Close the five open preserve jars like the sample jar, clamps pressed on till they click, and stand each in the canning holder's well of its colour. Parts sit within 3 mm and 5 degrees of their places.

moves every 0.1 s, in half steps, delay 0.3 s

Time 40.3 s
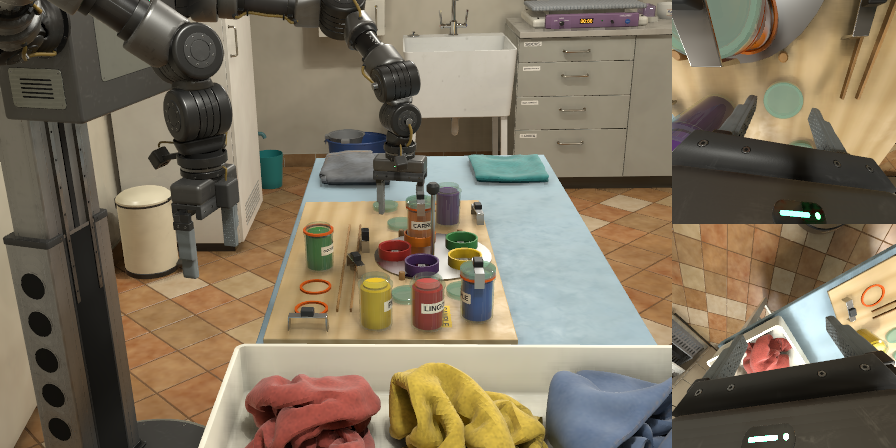C521 R451617519500600500535500594110e404507510 L530658670500600500404500528072e502552710

L500508500
L500516500
L499524498
L502524499
L500520500
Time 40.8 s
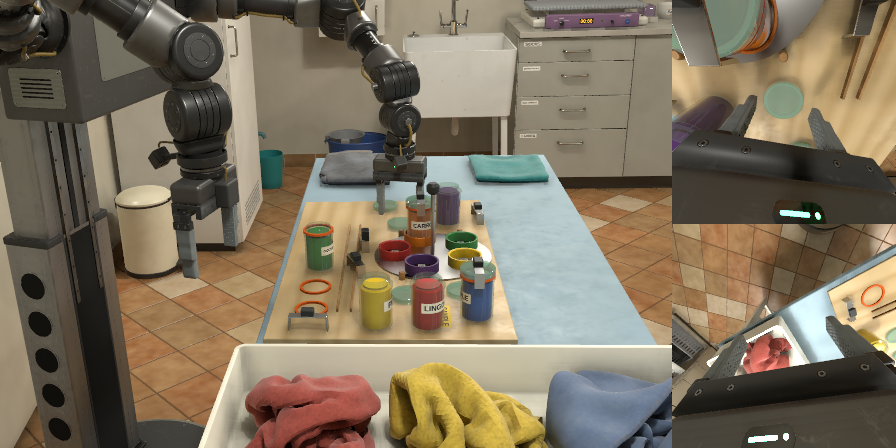C521 R451617519500600500535500594110e404507510 L530659670500600500404500528072e502552710

L500512500
L500506500
hold
hold
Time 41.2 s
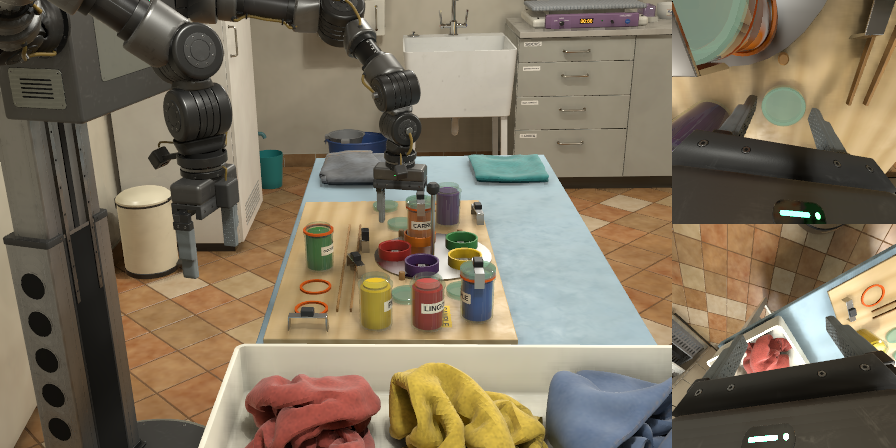C521 R451617519500600500535500594110e404507510 L530664670500600500404500528072e501556709

L500498500500500500480
hold
hold
L498500501
hold
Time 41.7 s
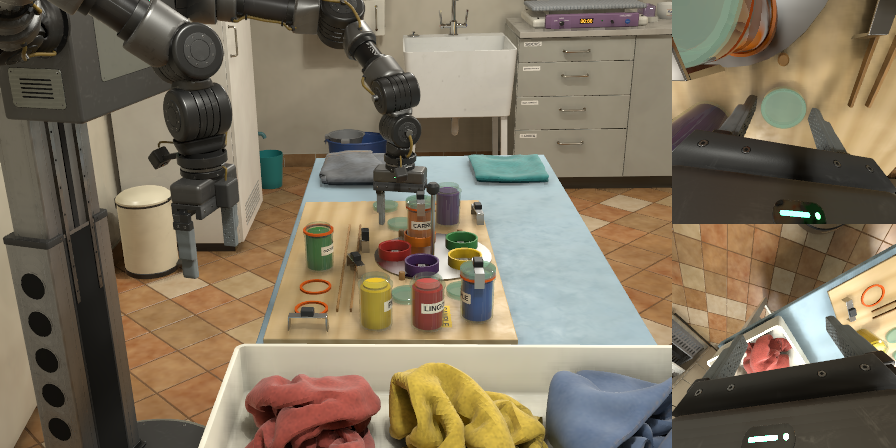C521 R451617519500600500535500594110e404507510 L530664670500600500404500528072e501556708

hold
L500498500
L499490498500500500490
L496478495
L484464480500498500500
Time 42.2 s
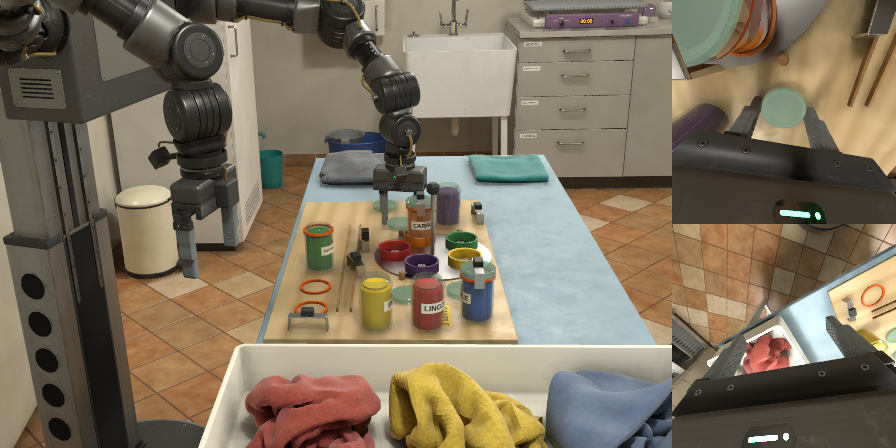C521 R451617519500600500535500594110e404507510 L530664670500600500404500528059e501556708

L466454461500496500500
L447452440500494500500
L437452428500492500500
L432454421501492502500
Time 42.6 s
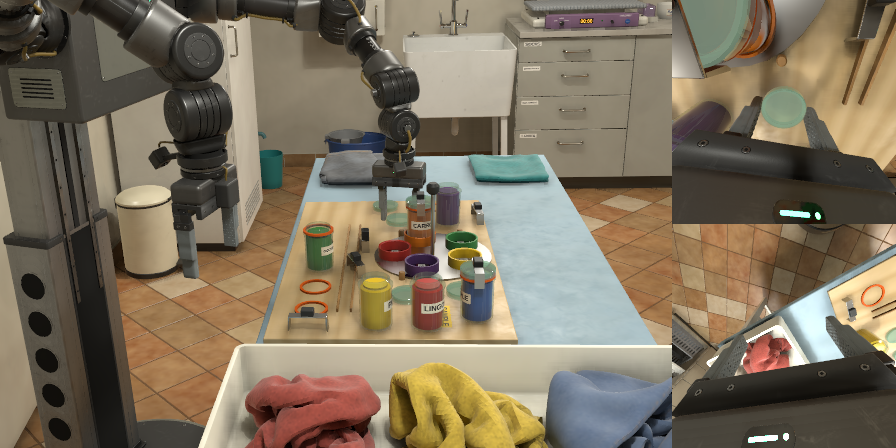C521 R451617519500600500535500594110e404507510 L529660669500600500404500528059e501553709

L432456418501490502500
L429460418500490500500
L432464418500490500500
L430464415500490500500
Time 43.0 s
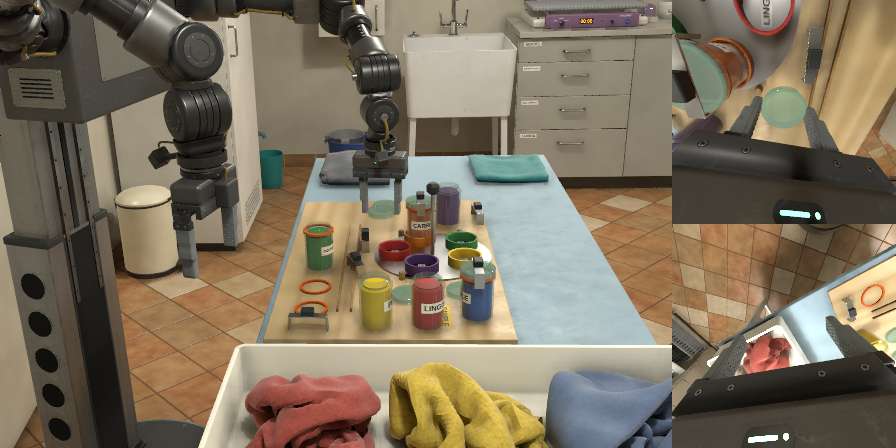C521 R451617519500600500535500594110e404507510 L517651655500600500403500523059e502548704

L430466415500490500500
L431470417500490500500e482486423
L435474422500492500500e479486422
L443484433500494500500
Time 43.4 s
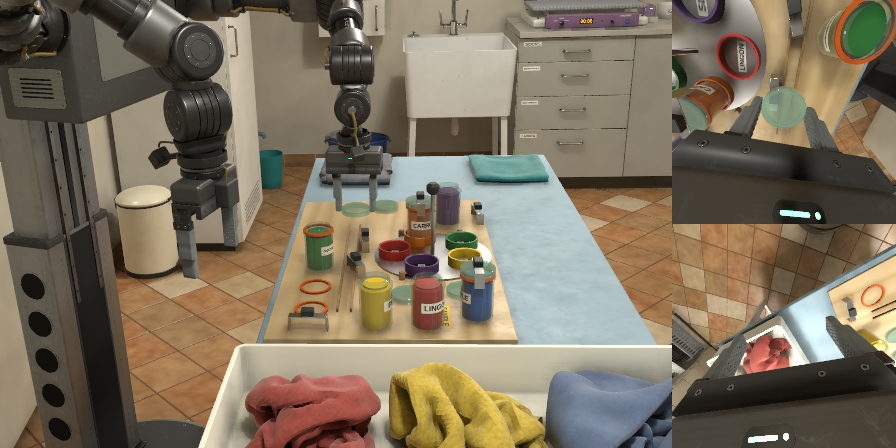C521 R451617519500600500535500594110e404507510 L503643638500600500401500516059e500545692

L453492445498496501500
L468504464
L482510481500498500500
L493510495
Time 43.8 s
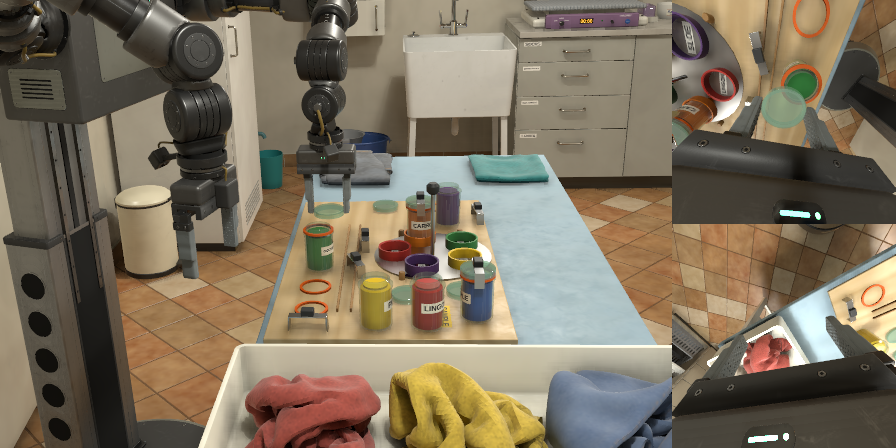C521 R450617519500600500535500594110e404507510 L490638623501600500400500510059e496543677

hold
L500500500
hold
hold
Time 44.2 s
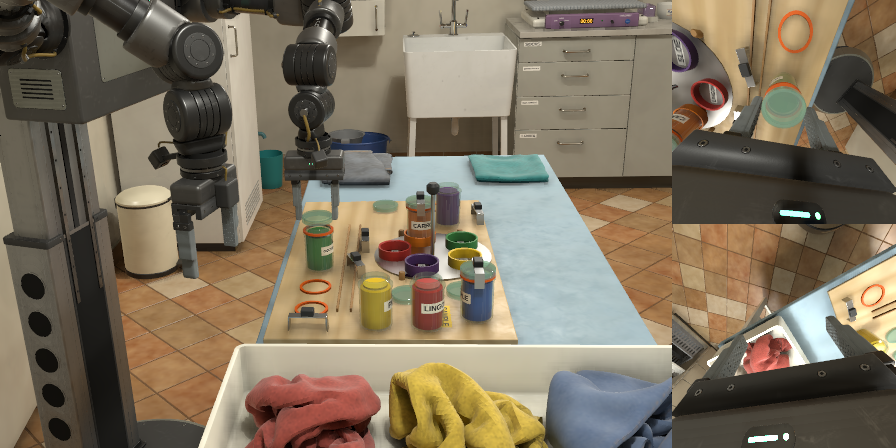C521 R451617519500600500535500594110e404507510 L486639618500600500400500508059e494545672

L501506502
L500512503
L500516503
L501516502
L500514500
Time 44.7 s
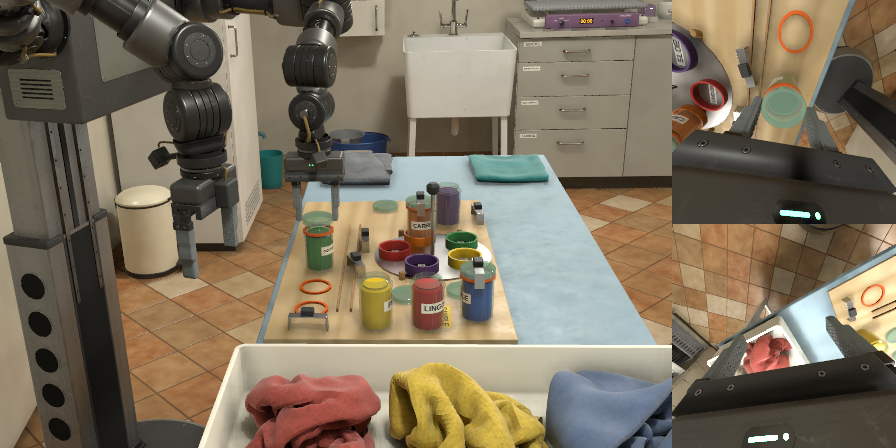C521 R451617519500600500535500594110e404507510 L486640618500600500400500508059e494545672

L498510501500500500514
L498504501500500500513
hold
L500500500
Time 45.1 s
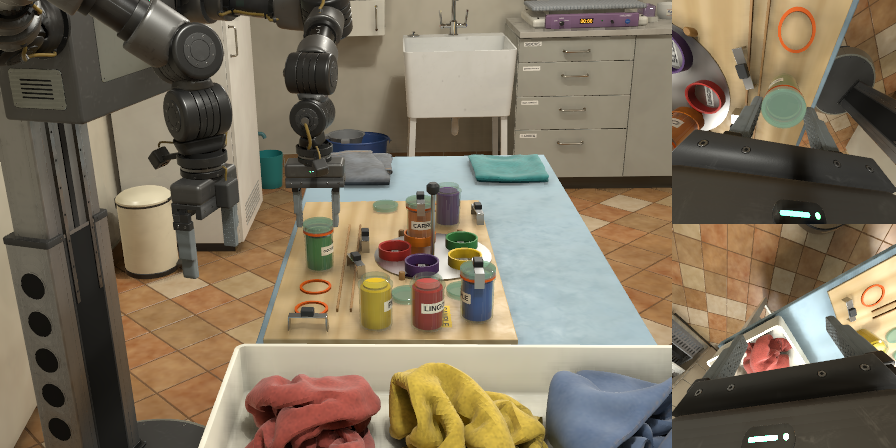C521 R451617519500600500535500594110e404507510 L486643618500600500400500508059e494547672

L500498500
L500490500
L501480502
L509472511
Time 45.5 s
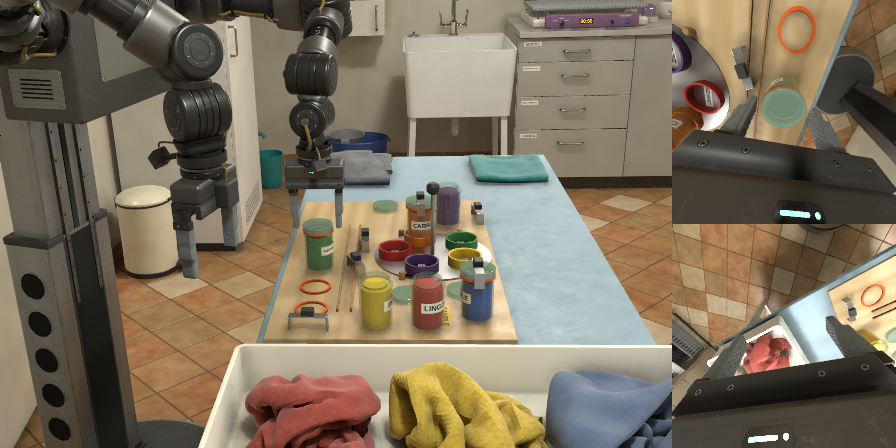C521 R451617519500600500535500594110e404507510 L486644618500600500400500508072e494548672

L520468522
L538476541500498500500
L553492560500496500460
L567506574500496500460
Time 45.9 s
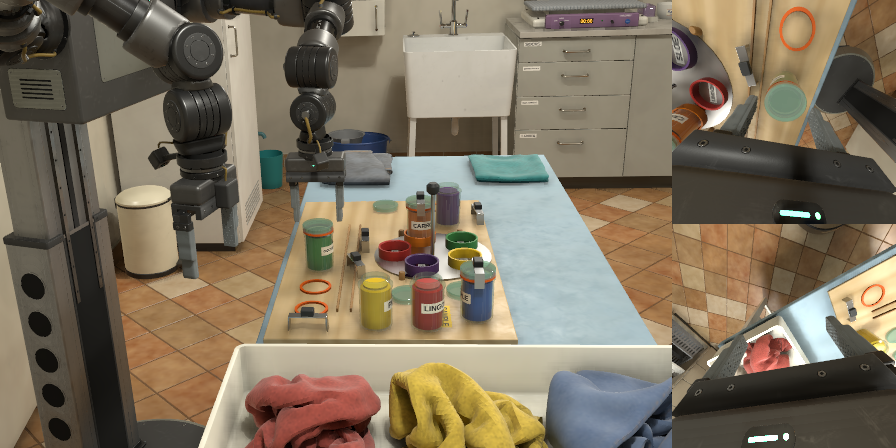C521 R450617519500600500535500594110e404507510 L487640619500600500400500508072e494546673

L571518576500496500460
L566532570500496500465
L556544560500496500500
L538552541
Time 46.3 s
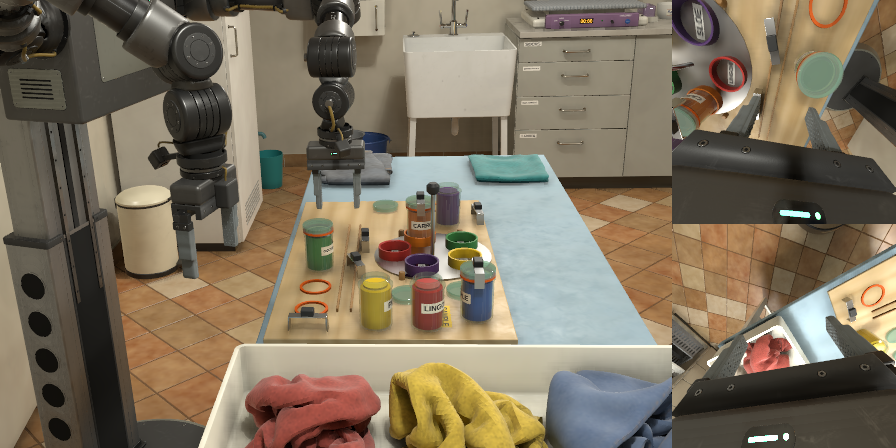C521 R451617519500600500535500594110e404507510 L498638631500600500400500506056e498543684

L522552524500498500500
L509542511
L505528503
hold
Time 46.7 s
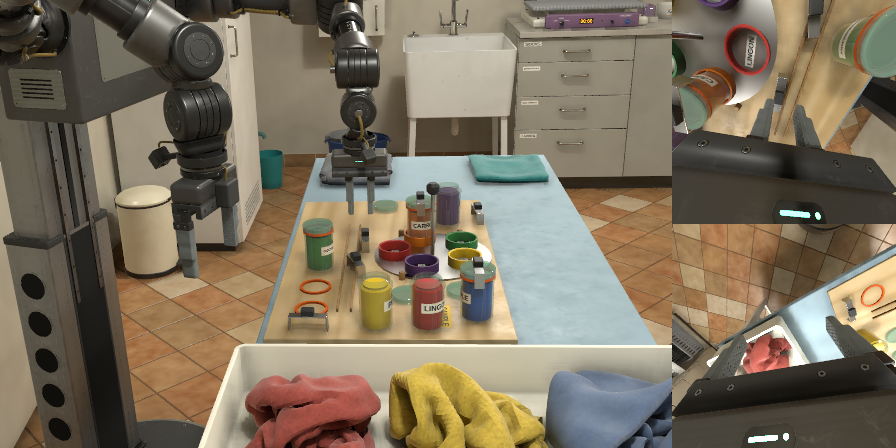C521 R451617519500600500535500594110e404507510 L508647642500600500400500504028e501547694

L500504500
hold
hold
L500508500500498500500
